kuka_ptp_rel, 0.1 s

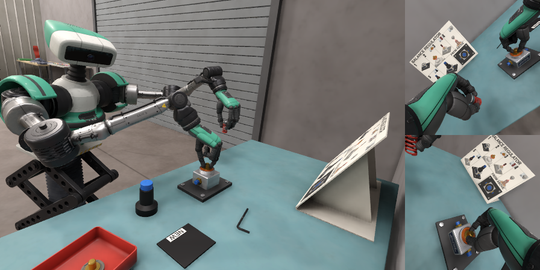R joints 93 30 -63 81 58 -78 30, 675 -97 82, 0 0 -100, 97 26 0, 1, tips 15 36 124, 16 60 125, 7 45 65, -10 42 58, -22 42 52. L joints 99 32 -57 75 70 -81 10, 675 132 153, 0 0 -100, -88 47 0, 15, tips 15 -30 124, 21 -60 125, 4 -60 126, -12 -53 122, -28 -55 109. Torso joints 155. Camera 850 -761 399, -27 91 -31, 95 31 7

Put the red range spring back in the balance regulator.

R: PTP_REL {A1 -0.06, A2 0.01, A3 -0.01, A4 0.01, A5 -0.03, A6 0.05, A7 0.00}
R: GRIP(0.0)
L: GRIP(0.0)
